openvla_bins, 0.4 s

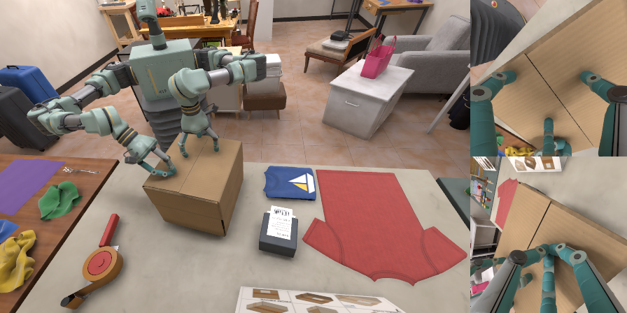R -211 45 692, 70 63 34, -65 35 68, 0, tips 0 -6 147, 5 4 148, -7 4 146. L -129 -41 773, 7 70 71, 95 18 -26, 110, tips 0 63 147, 55 -31 146, -55 -32 146. Base. Camera 1561, -7 -70 -71

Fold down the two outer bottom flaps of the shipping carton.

128 128 128 128 128 128 0 128 128 128 128 128 128 128 128 128 129 130 129 128 128 128 200 128 129 128 128 128 128 128 128 128 128 128 128
